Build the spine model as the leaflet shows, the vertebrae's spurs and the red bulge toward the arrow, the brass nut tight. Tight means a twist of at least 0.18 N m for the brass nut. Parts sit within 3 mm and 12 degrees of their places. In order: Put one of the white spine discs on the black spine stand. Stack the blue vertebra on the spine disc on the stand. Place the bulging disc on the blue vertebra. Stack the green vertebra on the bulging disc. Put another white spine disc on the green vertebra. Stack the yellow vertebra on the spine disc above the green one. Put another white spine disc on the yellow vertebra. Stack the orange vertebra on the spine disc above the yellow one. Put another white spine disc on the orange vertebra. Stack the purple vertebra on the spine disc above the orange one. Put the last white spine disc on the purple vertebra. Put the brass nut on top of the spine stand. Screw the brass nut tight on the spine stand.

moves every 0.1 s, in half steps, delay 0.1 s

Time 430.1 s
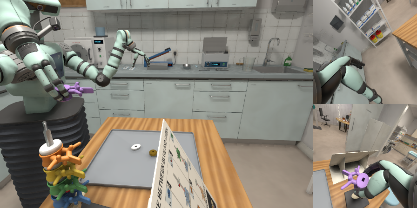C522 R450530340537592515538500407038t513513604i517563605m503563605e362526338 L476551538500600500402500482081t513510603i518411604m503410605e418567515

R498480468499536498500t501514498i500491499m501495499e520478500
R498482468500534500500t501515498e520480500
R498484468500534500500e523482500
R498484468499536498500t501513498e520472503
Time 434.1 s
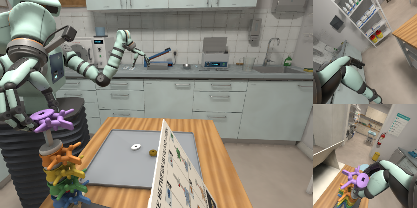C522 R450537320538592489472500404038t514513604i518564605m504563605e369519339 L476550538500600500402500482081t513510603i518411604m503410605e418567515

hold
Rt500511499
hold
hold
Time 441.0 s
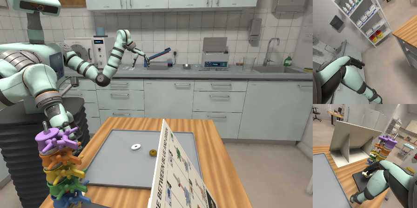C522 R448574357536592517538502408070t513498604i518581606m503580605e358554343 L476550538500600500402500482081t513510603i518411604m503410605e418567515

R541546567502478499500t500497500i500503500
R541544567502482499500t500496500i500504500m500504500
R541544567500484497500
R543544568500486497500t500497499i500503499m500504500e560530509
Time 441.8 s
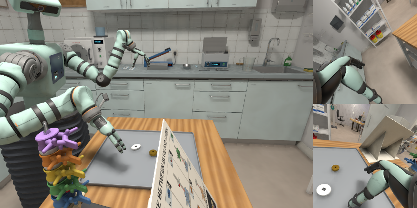C522 R468595387532592525559501419081t512490603i518587605m503589605e384566348 L476550538500600500402500482081t513510603i518411604m503410605e418567515

R541540567502490499500
R535534559502492499500
R528528549500494500500
R521520537499496498500
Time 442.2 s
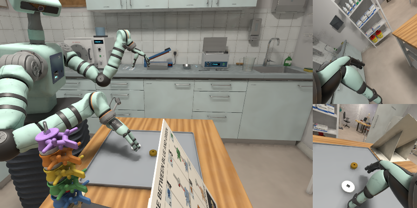C522 R476603400530592526564502423081t512489603i518589604m503589605e394575356 L476550538500600500402500482081t513510603i518411604m503410605e418567515

R514512525500496497500
R507506512
hold
hold
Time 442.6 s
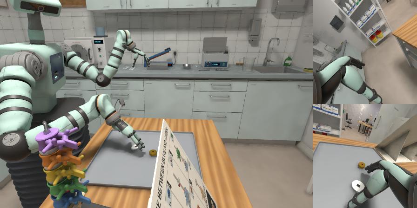C522 R478606404530591527565501424081t512489603i518589604m503589605e397577358 L476550538500600500402500482081t513510603i518411604m503410605e418567515

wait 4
R497496500
hold
R498496501
hold
hold
Ri499500500m500495500
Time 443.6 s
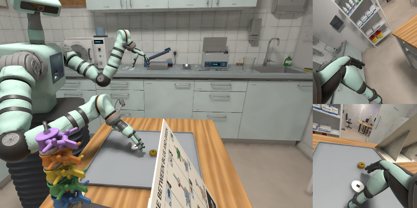C522 R478606403530591527565501424081t512489603i518589604m503589605e396577358 L476550538500600500402500482081t513510603i518411604m503410605e418567515

Ri497500500m500475496
Ri496500499m501455479
Ri496500499m502456465
Rm502474463
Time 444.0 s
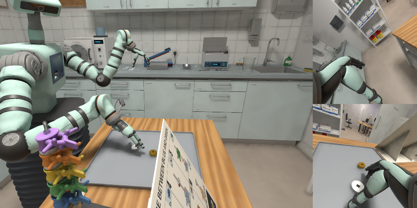C522 R478606403530591527565501424065t512489603i514587605m504546586e396577358 L476550538500600500402500482081t513510603i518411604m503410605e418567515

Rm501491477
hold
Rm500499497
Rt500503501i500497500
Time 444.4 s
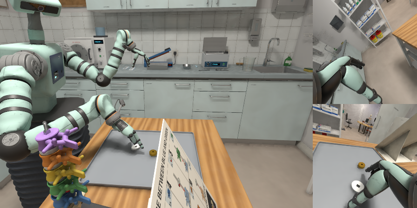C522 R478606403530591527565501424059t512489603i513585605m505537563e396577358 L476550538500600500402500482081t513510603i518411604m503410605e418567515

R498498501t500508501i500492500m500500499
R497500502t500511501i500490500
R498500504500500503500t500512500i500492499
R498500504t500512500i500492499
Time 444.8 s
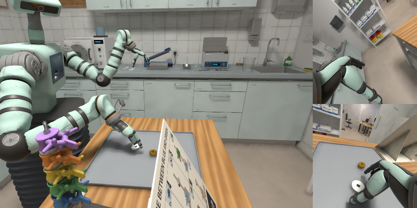C522 R478606404530592527565502424043t513500604i513574606m505536562e397577359 L476550538500600500402500482081t513510603i518411604m503410605e418567515

R498502504t500511500i500496500
R495502504t500506500i500495500
R497502502t500504500
R498504501i500495500
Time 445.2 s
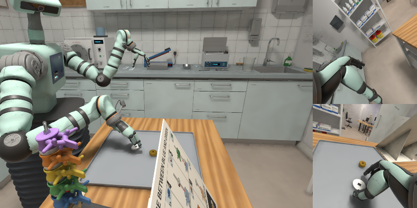C522 R478607404529592527565502424030t513510604i513568605m505536562e397578359 L476550538500600500402500482081t513510603i518411604m503410605e418567515

R497504502t500501500i500499500
R497504502t500503500i500497500
R498504501t500501500i500501500
R498504501
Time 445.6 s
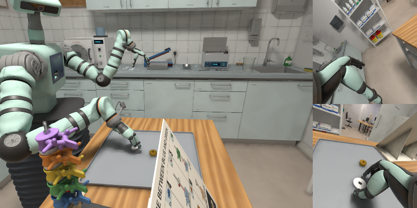C522 R478609404529592527565502424027t513512604i513566605m505536562e396578359 L476550538500600500402500482081t513510603i518411604m503410605e418567515

R498504501t500499500
R498504501i500501500
R498502501
R497502502
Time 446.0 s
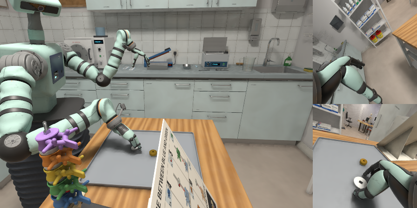C522 R478611404529592527565502424028t513511604i513567605m505536562e396579359 L476550538500600500402500482081t513510603i518411604m503410605e418567515

hold
R498500501
hold
R497498502
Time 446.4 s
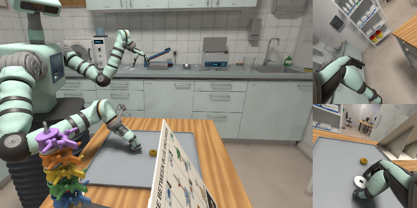C522 R478612404529592527565502424028t513511604i513567605m505536562e396579360 L476550538500600500402500482081t513510603i518411604m503410605e418567515

R497498502
R498500501
hold
R498496501
Ri499501500
hold
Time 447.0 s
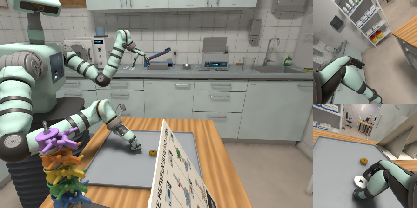C522 R478612404529592527565502424028t513511604i513567605m505536562e396579360 L476550538500600500402500482081t513510603i518411604m503410605e418567515

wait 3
Rt500503500i500497500
R497498502t500505500i500495500
Rt500505500
Rt500505500i500495500
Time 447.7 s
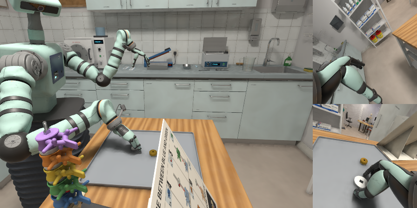C522 R478612404529592527565502424024t513514604i512565605m505536562e396579360 L476550538500600500402500482081t513510603i518411604m503410605e418567515

R498498501t500504500i500495500
Rt500504500i500494500
Rt500504500i500494500
Rt500504500i500494500
Rt500501499i500497499
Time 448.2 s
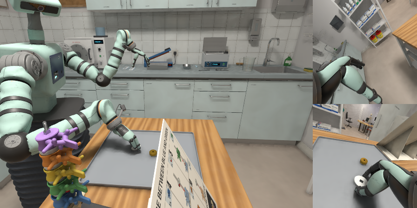C522 R478611404529592527565501424017t513519605i513560606m505536562e396579360 L476550538500600500402500482081t513510603i518411604m503410605e418567515

Rt500505499i501493498m500500499
Rt501509498i502490497m500500497
Rt501508498i501492498
Rt500505499i500496499m500500497
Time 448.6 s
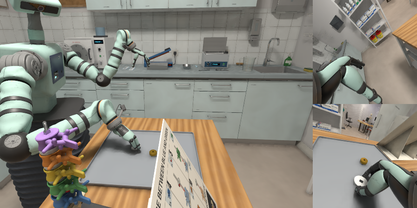C522 R478612404529592527565502424016t513519604i513558605m505537560e396579360 L476550538500600500402500482081t513510603i518411604m503410605e418567515

Ri499497500m500500497
Rt500504500i500497500
hold
Rt501505499i501495499m500500499
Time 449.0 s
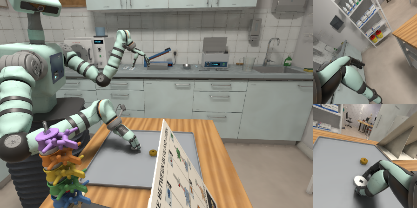C522 R478612404529592527565502424016t513519605i513559605m505537557e396579360 L476550538500600500402500482081t513510603i518411604m503410605e418567515

Ri501496499
Ri500497499
hold
hold
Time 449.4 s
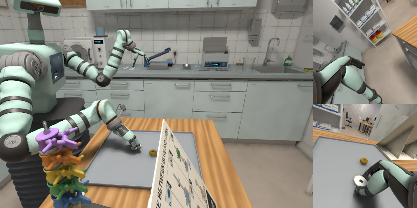C522 R478612404529592527565502424016t513519604i513559605m505537557e396579360 L476550538500600500402500482081t513510603i518411604m503410605e418567515

hold
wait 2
R498494501
R498492501
R498488501
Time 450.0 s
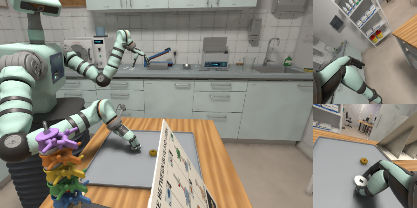C522 R478611404529592527565502424016t513520604i513560605m505537557e396579360 L476550538500600500402500482081t513510603i518411604m503410605e418567515

R497482500t500503500i501496500
R498478497
R498474491500498500500
R499464483
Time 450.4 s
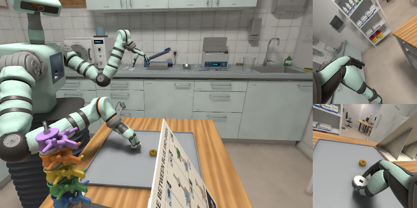C522 R478607403529592527566502424016t513519605i513559605m505537557e396578358 L476550538500600500402500482081t513510603i518411604m503410605e418567515

R499454476501496502500
R497444470500494503500
R493436462498492501500
R489434456500490500500
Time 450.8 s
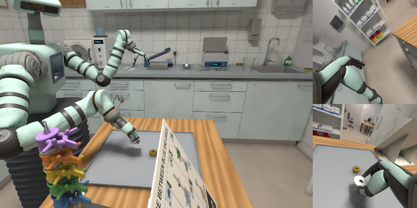C522 R478596396527592528569503427016t513519605i513559605m505537557e395570352 L476550538500600500402500482081t513510603i518411604m503410605e418567515

R485434454500490500500
R482436453500490500500t500505499i500496499
R479438453500488500500t500506499i500495499
R479440453497488500500t500507499i500494499m500501499
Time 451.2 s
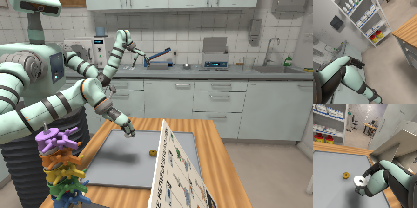C522 R475582385524592531575503434016t513519605i513559605m505537557e387558344 L476550538500600500402500482081t513510603i518411604m503410605e418567515

R481440452497488500500t501508498i501493498m500501498
R479440450499488498500t501508498i501492498
R477442450500488500500t500509498i501491498m500500498
R474444450500490500500m500500498
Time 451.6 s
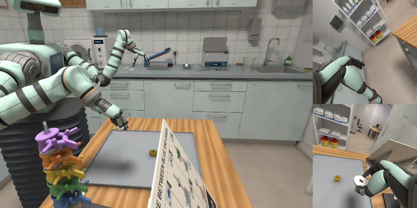C522 R470570374522592533581502441016t513520604i513559605m505538555e378553341 L476550538500600500402500482081t513510603i518411604m503410605e418567515

R475444451499490498500
R476444453499488498500t501509498
R476444453499488498500
R475444448499488498500
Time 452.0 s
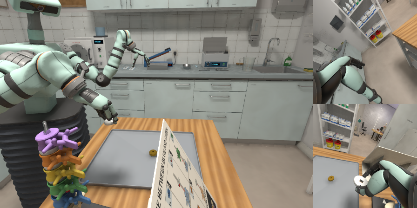C522 R465558363520592535586501448016t513520604i512559605m505538553e372551341 L476550538500600500402500482081t513510603i518411604m503410605e418567515

R474446447500488500500e492496499
R475446448500488500500
R478446449500490500500
R477446447500490500500
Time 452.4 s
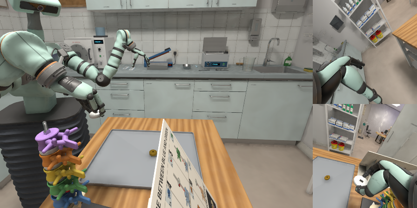C522 R460547351517591537590501456016t513520604i512559605m505538553e371549340 L476550538500600500402500482081t513510603i518411604m503410605e418567515

R477446447499490498500
R477448447499490498500
R476450446500490500500
R476450443498490501500
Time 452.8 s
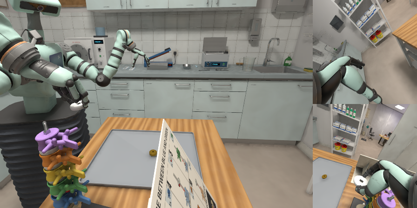C522 R455536338515591538593500464016t513520604i512559605m505538553e371543339 L476550538500600500402500482081t513510603i518411604m503410605e418567515

R478454442500492503500
R478462439500492503500
R478474439498492501500e519476498
R482500453500494500500e513498500
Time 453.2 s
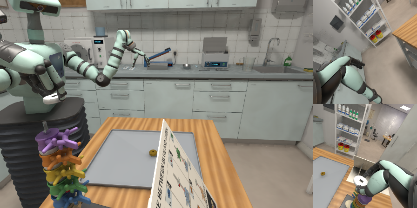C522 R451528325511591539596501471016t513520604i512559605m505538553e374536338 L476550538500600500402500482081t513510603i518411604m503410605e418567515

R487524470e504518502
R492528483
R494522492t500507499i501492499
R496510498t500504499i501495499
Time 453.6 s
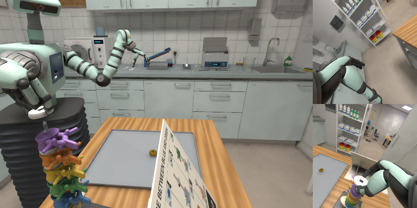C522 R449534320510591540596501472016t513520604i512559605m505538553e374539339 L476550538500600500402500482081t513510603i518411604m503410605e418567515

R498500501498500501500t500503499i501496499m500500502
hold
Rm500500503
hold
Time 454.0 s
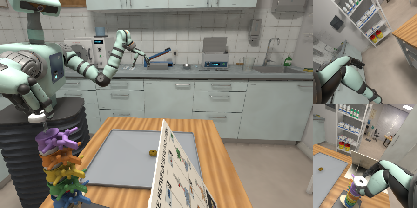C522 R449534319510591539596502472017t513519604i513559605m505537556e374539339 L476550538500600500402500482081t513510603i518411604m503410605e418567515

hold
R498498501
R500498503
R500500503
R500500503
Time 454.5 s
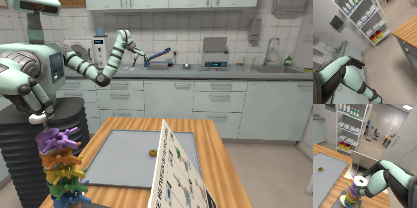C522 R450535319510591539596502472017t513519604i513559605m505537556e374540339 L476550538500600500402500482081t513510603i518411604m503410605e418567515

R497500502
R497500502
R497500502
hold
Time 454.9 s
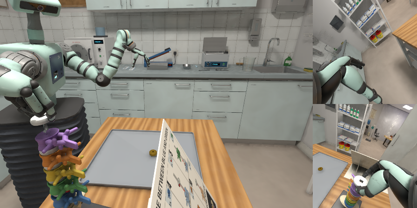C522 R450536320510591539596502472017t513519604i513559605m505537556e374540339 L476550538500600500402500482081t513510603i518411604m503410605e418567515

R497498502
R497498502
R496498501
R496498501
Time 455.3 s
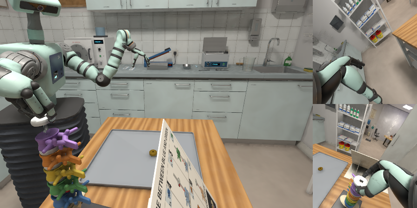C522 R450536320510591539596502472017t513519604i513559605m505537556e374540339 L476550538500600500402500482081t513510603i518411604m503410605e418567515

R497500502
hold
hold
R497498502
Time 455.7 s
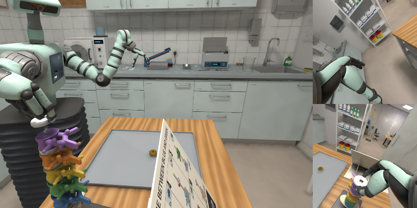C522 R450537320510591539596502472017t513519604i513559605m505537556e374541339 L476550538500600500402500482081t513510603i518411604m503410605e418567515

hold
R498500501
R497496502
hold
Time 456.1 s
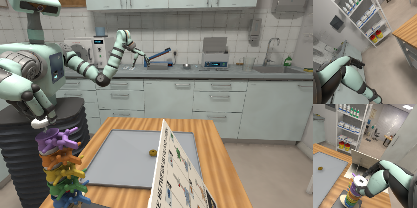C522 R450537320510591539596502472017t513519604i513559605m505537556e374541339 L476550538500600500402500482081t513510603i518411604m503410605e418567515

hold
hold
hold
hold
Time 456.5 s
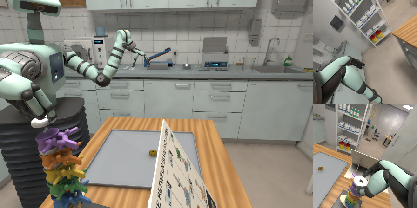C522 R450537320510591539596502472017t513519604i513559605m505537556e374541339 L476550538500600500402500482081t513510603i518411604m503410605e418567515

hold
R497494500
R497494500500502500500
R498496501t501504500m500499501
hold
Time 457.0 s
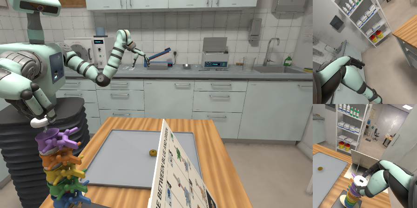C522 R450536319510591539596502471017t513519604i513559605m505537556e374541339 L476550538500600500402500482081t513510603i518411604m503410605e418567515

hold
R497498502
hold
R497498502
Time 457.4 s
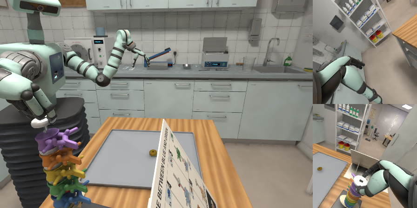C522 R450537319510591539596502471016t513519604i513559605m505537557e374541339 L476550538500600500402500482081t513510603i518411604m503410605e418567515

R497498502
R497498502
R498498501
R498498501
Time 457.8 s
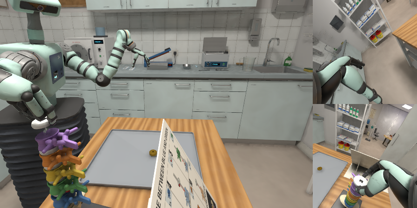C522 R450537319510591539596502471016t513519604i513559605m505536557e374541339 L476550538500600500402500482081t513510603i518411604m503410605e418567515

R497498502
hold
R497498502
R497500502
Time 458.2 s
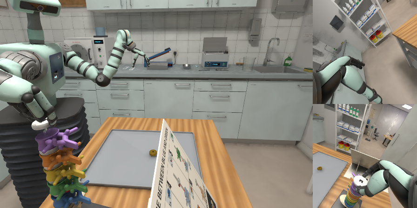C522 R450538319510591539596502471016t513519605i513559605m505536557e374541339 L476550538500600500402500482081t513510603i518411604m503410605e418567515

hold
R497498502
R497500502
hold
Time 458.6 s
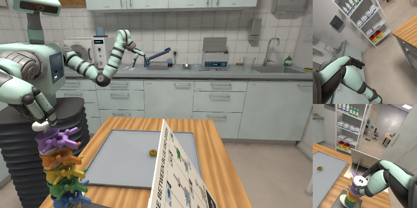C522 R450538319510591539596502471016t513519605i513559605m505536557e374542339 L476550538500600500402500482081t513510603i518411604m503410605e418567515

hold
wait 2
R497498502
R497500502
R496502501
